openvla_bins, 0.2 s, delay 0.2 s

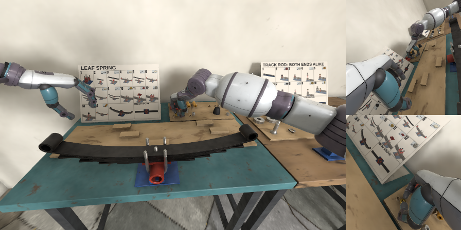R 25 -3 739, -3 83 56, -52 -49 70, 2, tips 24 41 133, 27 73 135, 9 54 82. L -335 -23 486, 19 73 66, -69 57 -45, 57, tips 21 -19 153, 30 -97 155, 6 -96 155. Base. Head -4 31. Camera 401, 0 -86 -52

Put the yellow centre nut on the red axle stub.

128 128 128 128 128 128 1 128 129 127 128 127 128 128 128 129 128 128 128 128 128 128 121 128 128 128 128 128 128 128 128 128 128 128 128 128 128
